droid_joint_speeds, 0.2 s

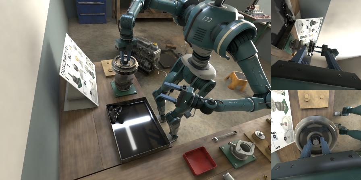R joints 100 8 -104 68 104 -82 -43, 531 -11 235, -1 0 -100, -98 -18 0, 30. L joints -30 50 12 118 -36 29 -8, 415 266 222, 73 -68 0, -3 -2 100, 66. Torso joints 453. Base. Camera 766 667 699, -31 -64 -70, -93 34 11

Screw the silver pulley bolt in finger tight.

[-0.08, -0.01, 0.13, -0.03, -0.13, -0.10, -2.14, 0.73, 0.00, 0.00, 0.00, 0.00, 0.00, 0.00, 0.00, 0.40, 0.000, 0.000, 0.000, 0.00]
